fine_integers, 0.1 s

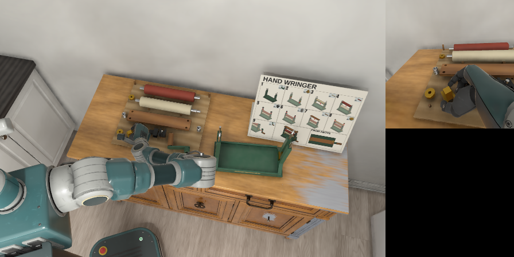R 453 -242 44, 46 49 -74, 77 -63 6, 23, tips 15 21 124, 15 74 126, 6 43 74, -10 40 66, -21 39 60. Base. Camera -254 -348 1256, 47 -12 -88, -29 -96 -2
45300,-24225,4355,-24344,-11895,-9808,2279,1498,2064,12400,1533,7358,12560,645,4329,7380,-969,4046,6572,-2096,3919,5999,0,0,0

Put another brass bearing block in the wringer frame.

45220,-24140,4338,-25406,-9849,-10566,2267,1510,2068,12401,1532,7347,12557,644,4335,7396,-973,4046,6568,-2147,3937,5952,-2,-13,2
